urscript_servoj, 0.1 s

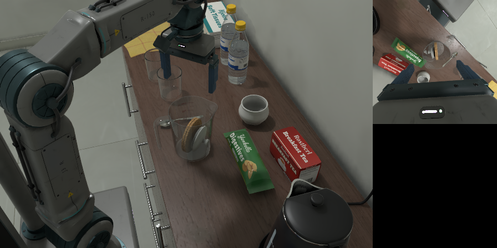R joints -37 -3 -3 94 0 88 -12, 370 205 1077, 0 0 -100, -71 71 0, 110. Torso joints 341. Camera 198 -484 1621, 16 70 -70, 96 -26 -4
servoj([-0.6394, -0.0461, -0.0537, 1.6458, -0.0022, 1.5415, -0.2015])
rq_move(0)
set_torso([0.341])

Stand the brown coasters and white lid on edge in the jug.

servoj([-0.6402, -0.0451, -0.0515, 1.6293, -0.0020, 1.5577, -0.1986])
